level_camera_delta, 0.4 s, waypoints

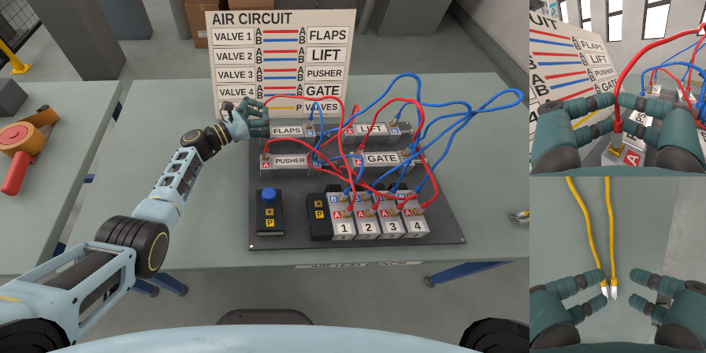R 680 552 239, 9 100 0, 6 -1 -100, 26, tips 19 -21 110, 19 21 109, -19 21 109, -19 -21 109. L 13 478 527, 86 -9 51, 51 -2 -86, 1, tips 19 7 109, 19 -10 109, -19 -10 109, -19 11 109. Base. Head 0 57. Camera 1411, 0 84 54, 100 0 0

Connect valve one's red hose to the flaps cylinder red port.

R500500501500500500499t500500500i500500500m500501500r500500500 L499512500499500500499t500491493i500515488m500514489r500486489 B500500500 E499500
